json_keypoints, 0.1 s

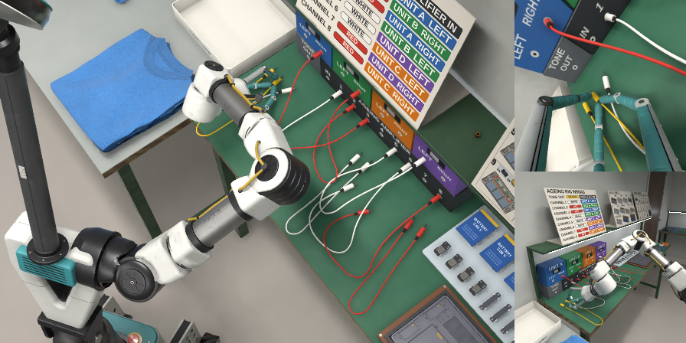R 746 -282 12, 70 -32 -64, -59 26 -77, 13, tips 0 -25 200, 7 0 196, -7 0 196. Base. Camera -341 -785 1829, 41 22 -89, 33 -94 -9
{"arm": {"points": [662.1, -243.6, 89.0, 755.7, -285.8, 24.8, 736.4, -277.2, -0.5], "thumb": [0.0, -24.7, 199.8], "index": [7.3, 0.4, 196.4], "middle": [-6.7, 0.3, 196.4]}, "base": [0.0, 0.0, 0.000]}

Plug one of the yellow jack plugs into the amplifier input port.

{"arm": {"points": [662.1, -243.6, 94.2, 755.4, -285.6, 29.5, 736.7, -277.4, 5.0], "thumb": [0.0, -24.8, 199.7], "index": [-5.9, -0.2, 191.9], "middle": [6.2, -0.4, 192.0]}}
